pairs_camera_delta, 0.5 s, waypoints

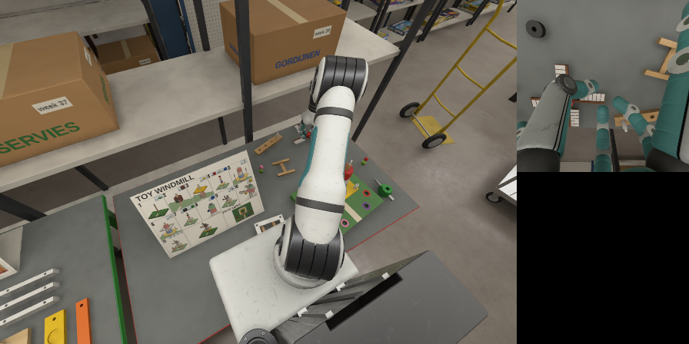R 243 -177 1033, 0 62 78, -94 -27 21, 28, tips 0 -22 147, 113 -37 129, 13 18 146, -13 18 146, -113 -37 129. Base. Camera 888, 0 -55 -83

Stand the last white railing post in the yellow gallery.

position x=-139 y=-51 z=+83 rotation rx=+5.2 ry=+16.6 rz=+22.2 grip=-1 thumb thumb_x=+0 thumb_y=+0 thumb_z=-1 index index_x=+0 index_y=+0 index_z=+1 middle middle_x=+0 middle_y=+0 middle_z=+0 ring ring_x=+0 ring_y=+0 ring_z=+0 little little_x=+0 little_y=+0 little_z=+0 | base forward=+0 left=+0 turn_left=+0.0
